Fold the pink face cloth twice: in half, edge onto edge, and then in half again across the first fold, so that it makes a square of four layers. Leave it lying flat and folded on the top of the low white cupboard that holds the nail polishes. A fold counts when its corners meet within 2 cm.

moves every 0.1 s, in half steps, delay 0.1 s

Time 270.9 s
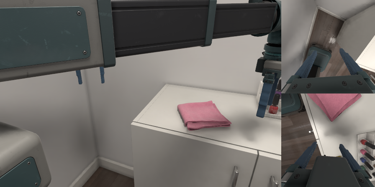C524 R586568371501600500569500573080e563505360 L448568436500600499600500505080e431505417

R499438498e503458501 L498440501e501458502
R497440499e503458501 L497442499e500458500
R497440499e503458501 L497442499e500458500
R497438499e503458501 L499440498e500458500
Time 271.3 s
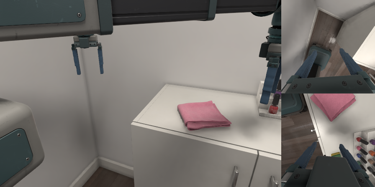C524 R586558371501600500569500573080e563495360 L448558436500600499600500505080e431495417

R497440499e503458501 L499440498e500458500
R497440499e503458501 L497442499e500458500
R497444499e503458501 L497446499e500458500
R497454499e503458501 L497454499e500458500
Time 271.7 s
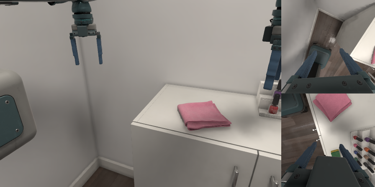C524 R586548371501600500569500573080e563485360 L448548436500600499600500505080e431485417

R497468499 L497470499
hold
hold
hold
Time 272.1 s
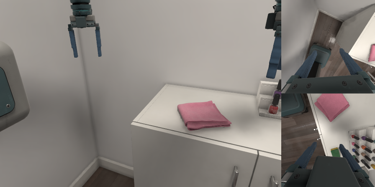C524 R586541371501600500569500573080e563479360 L448541436500600499600500505080e431479417

hold
hold
hold
hold
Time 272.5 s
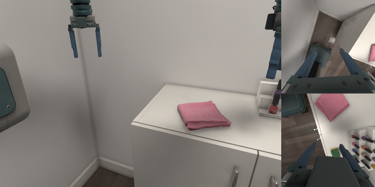C524 R586542371501600500568500573080e563479360 L448542436500600499600500505080e431479417

hold
hold
hold
hold
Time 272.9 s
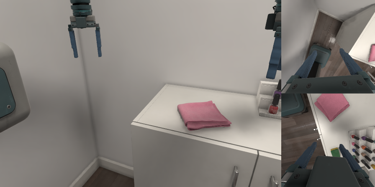C524 R586542371501600500569500573080e563479360 L448542436500600499600500505080e431479417

done
